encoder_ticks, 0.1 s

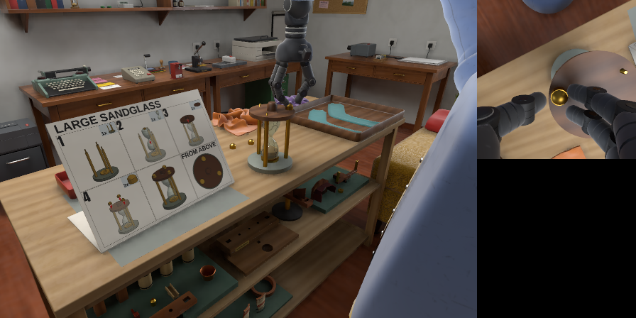R joints 146 41 -121 122 -77 38 105, 597 -231 228, 0 0 -100, 52 86 0, 25, tips 0 -24 176, 15 23 178, -15 23 178. Torso joints 439. Base. Camera 25 578 493, 63 -64 -44, -71 -70 -1
3708,2519,670,3434,1170,2484,3238,25,0,-24,176,15,23,178,-15,23,178,439,0,0,2048

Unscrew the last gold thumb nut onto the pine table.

3701,2522,681,3434,1161,2483,3505,25,0,-25,176,15,23,178,-15,23,178,438,0,0,2048
